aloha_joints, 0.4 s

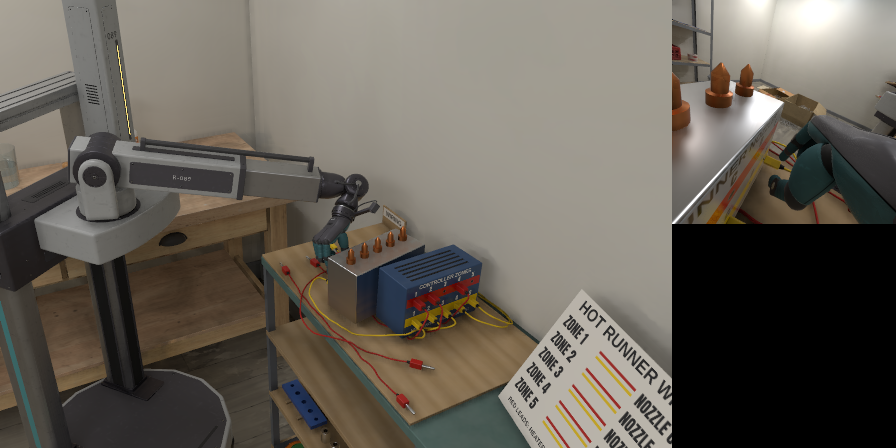R joints -32 80 180 -43 -110 149, 620 177 937, 27 -32 -91, -43 -88 18, 8, tips 15 28 122, 16 67 123, 6 36 87, -8 31 78, -18 32 70. Torso joints 704. Base. Camera 1206 -1182 1884, -35 80 -48, 92 40 1
[-0.556, 1.402, 0.180, -0.754, -1.924, 2.603, 0.09, 0.015, 0.028, 0.122, 0.016, 0.067, 0.123, 0.006, 0.036, 0.087, -0.008, 0.031, 0.078, -0.018, 0.032, 0.070, 0.704, 0.000, 0.000, 0.000]

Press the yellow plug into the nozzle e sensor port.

[-0.531, 1.369, 0.172, -0.758, -1.885, 2.608, 0.09, 0.016, 0.029, 0.121, 0.016, 0.067, 0.123, 0.006, 0.036, 0.087, -0.009, 0.031, 0.078, -0.018, 0.033, 0.071, 0.704, 0.000, 0.000, 0.000]
